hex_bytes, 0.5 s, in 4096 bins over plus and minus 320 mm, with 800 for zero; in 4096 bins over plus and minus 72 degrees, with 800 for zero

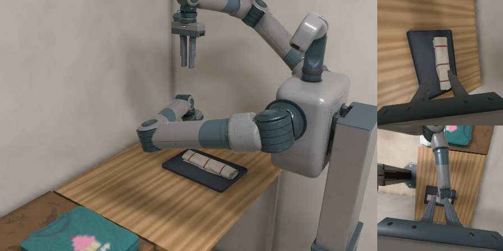R -2 402 1468, -1 100 0, -80 0 60, 26. L 46 815 1580, 25 91 32, 58 -40 71, 49. Base. Camera 985, 0 42 91, 100 0 0

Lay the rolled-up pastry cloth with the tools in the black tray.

done
